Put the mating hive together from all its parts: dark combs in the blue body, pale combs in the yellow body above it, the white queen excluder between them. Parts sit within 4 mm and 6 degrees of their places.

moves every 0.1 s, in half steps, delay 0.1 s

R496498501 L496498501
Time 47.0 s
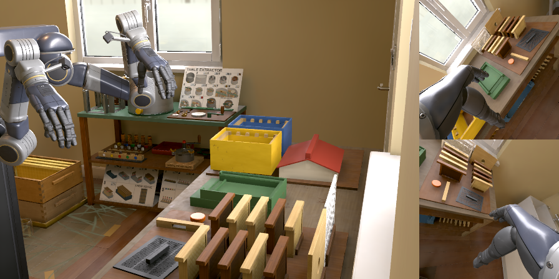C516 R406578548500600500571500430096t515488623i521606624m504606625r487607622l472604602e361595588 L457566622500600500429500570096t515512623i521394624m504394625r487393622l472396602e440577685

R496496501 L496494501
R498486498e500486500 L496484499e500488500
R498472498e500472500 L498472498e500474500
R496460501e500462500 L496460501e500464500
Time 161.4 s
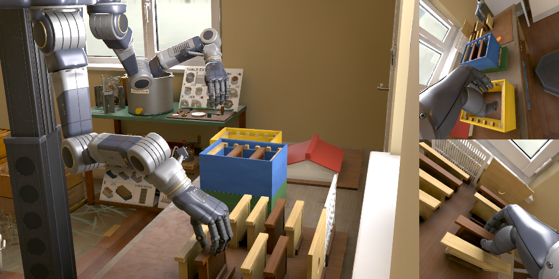C516 R501622487507600504594495466018t515528625i521560625m504560626r487559622l473560610e420589546 L503586678500600499487501599029t515475624i521431626m504431626r488431621l472429609e434566714

Rr501497499
Rt501516495m500497498r501497499
hold
Rr500496498
Rt501514496
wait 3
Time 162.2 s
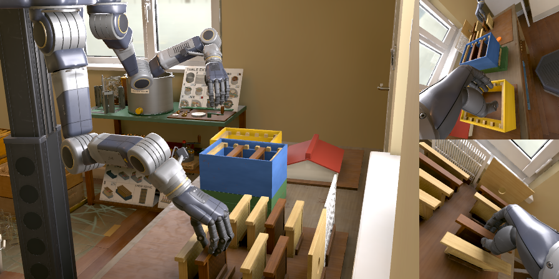C516 R501622487507600504594495466016t515530624i521561626m504561625r487560622l473558610e420589546 L503586678500600499487501599029t515475624i521431626m504431626r488431621l472429609e434566714

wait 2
R498490500
R498482500
R500472498
R498466498
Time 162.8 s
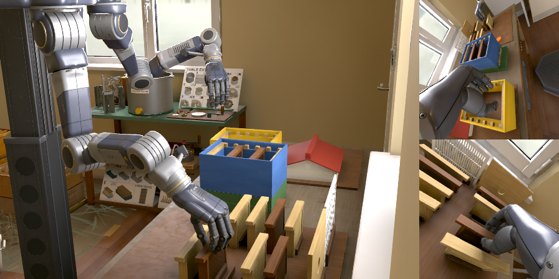C516 R501620487507600504594495466016t515530624i521561626m504561625r487560622l473558610e420589546 L503586678500600499487501599029t515475624i521431626m504431626r488431621l472429609e434566714

R498462498
R498464500
R496468501
R496474501
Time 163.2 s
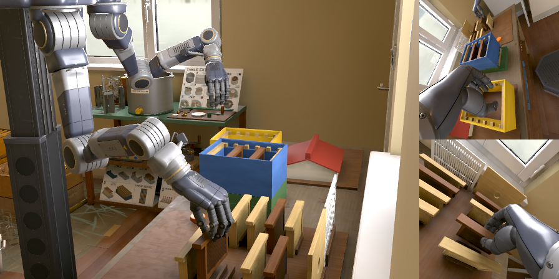C516 R501612487507600504594494466016t516530624i521561626m504561625r487559622l473558610e422588544 L503586678500600499487501599029t515475624i521431626m504431626r488431621l472429609e434566714

R498480500
R500486500
R500492500
hold
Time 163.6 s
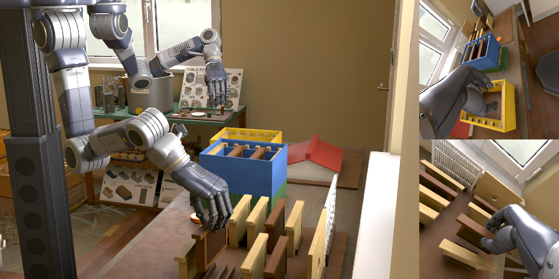C516 R501608487507600504594495466016t516530624i521561626m504561625r487559622l473558610e423588543 L503586678500600499487501599029t515475624i521431626m504431626r488431621l472429609e434566714

Rt499515496i499491497m500498500r501498499
hold
R498496500
R496482499
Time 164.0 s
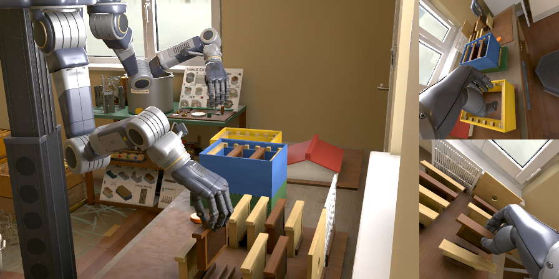C516 R501608487507600504594495466016t515531624i520561626m504561625r488560622l473558610e423588543 L503586678500600499487501599029t515475624i521431626m504431626r488431621l472429609e434566714

R496466499
R496446501
R499434506
R505434524
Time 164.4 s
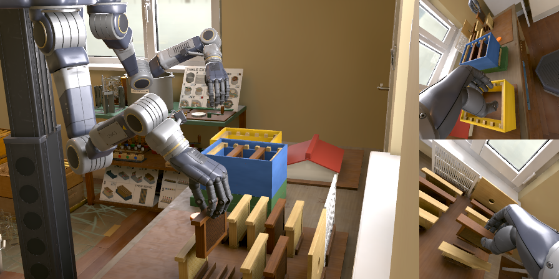C516 R500597487507600504594494466016t515531625i520561626m504561625r488560622l473558610e426587540 L503586678500600499487501599029t515475624i521431626m504431626r488431621l472429609e434566714

R510444541
R513458555502498500500
R512468563
R513472569
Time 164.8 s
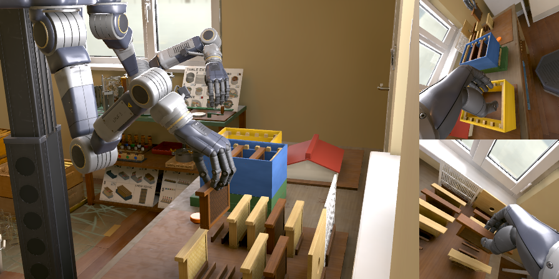C516 R503588497508600505594494467016t515531624i520561626m504561625r488560622l473558610e428586540 L503586678500600499487501599029t515475624i521431626m504431626r488431621l472429609e434566714

R513474569
R514478571
R513482569502498500500
R513482569
